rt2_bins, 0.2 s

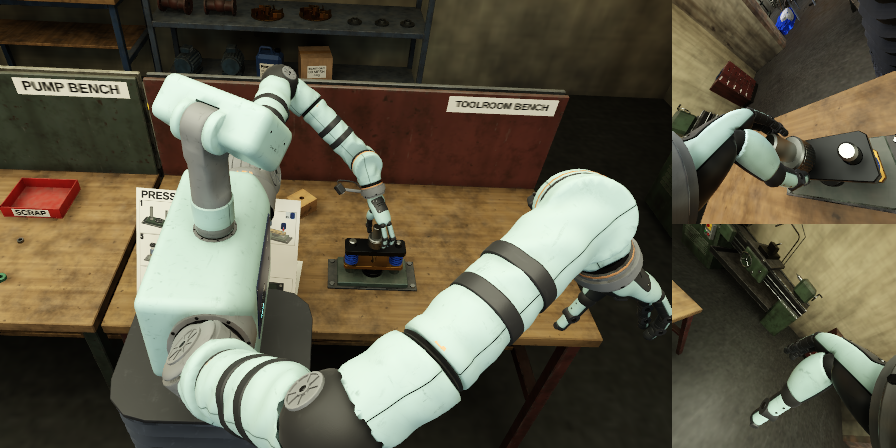R 507 -241 616, 0 0 -100, 100 0 0, 81, tips 13 -10 103, 18 89 104, 3 90 105. L 324 384 154, 0 0 -100, -57 82 0, 55, tips 13 -6 104, 18 -73 106, 3 -73 105. Base. Camera 176 -603 1083, 3 74 -67, 100 0 4

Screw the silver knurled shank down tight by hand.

0 128 128 128 128 128 128 0 128 128 128 128 128 128 128 128 128 128 128 128 128 128 128 104 128 124 128 128 130 129 128 131 129 128 128 128
